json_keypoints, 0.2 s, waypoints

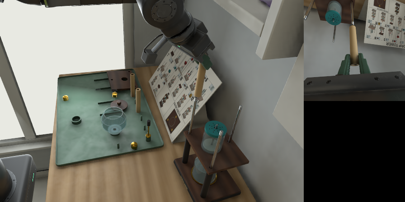R 675 15 417, 60 23 -76, -36 93 0, 20. Base. Camera 416 -498 734, 19 76 -62, 97 -22 3
{"arm": {"points": [602.1, -11.9, 508.9, 681.7, -3.3, 417.3, 667.6, 33.9, 417.2]}, "base": [0.0, 0.0, 0.000]}

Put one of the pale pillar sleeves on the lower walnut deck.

{"arm": {"points": [600.5, -11.6, 505.6, 676.6, 6.3, 414.0, 669.5, 25.0, 413.9]}, "base": [-0.1, 0.0, 0.000]}
